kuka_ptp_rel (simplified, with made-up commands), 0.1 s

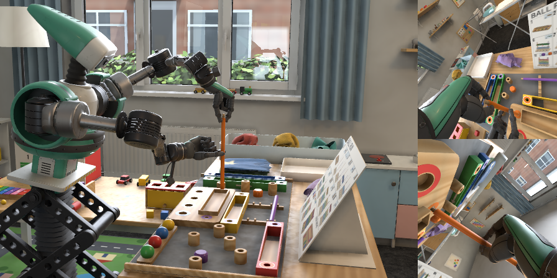R joints 97 5 -115 103 -22 -67 26, 520 175 172, 100 0 3, 0 100 1, 5, tips 16 31 124, 16 58 125, 7 45 63, -10 42 56, -22 42 51. L joints 136 44 -107 108 80 -96 98, 526 174 294, 0 0 -100, -77 -64 0, 2, tips 15 -34 124, 16 -58 125, 7 -44 64, -10 -41 57, -21 -40 52. Torso joints 192. Base. Camera 730 -1541 549, -14 97 -19, 99 15 1

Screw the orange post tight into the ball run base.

R: GRIP(9.8)
R: SET_thumb({thumb_x 0.1, thumb_y -2.6, thumb_z 0.0})
R: SET_index({index_x -0.4, index_y 2.9, index_z 0.0})
L: GRIP(0.0)
L: SET_middle({middle_x 0.1, middle_y -1.1, middle_z -0.7})
L: SET_ring({ring_x -0.9, ring_y -0.8, ring_z -0.6})
